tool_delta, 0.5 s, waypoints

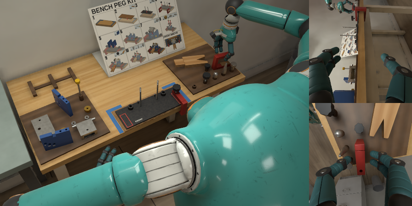R 331 846 1035, 0 100 0, -37 0 93, 44, tips 0 -31 145, 12 30 147, -12 31 147. L -128 942 543, 34 1 94, -2 100 0, 100, tips 0 59 146, 12 -58 147, -12 -57 147. Base. Camera 934, 2 75 66, 100 -3 0

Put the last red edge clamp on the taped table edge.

R500500503500500500490t500504500i500495500m500496500 L500500500t500500500i500500500m500500500 B500500500
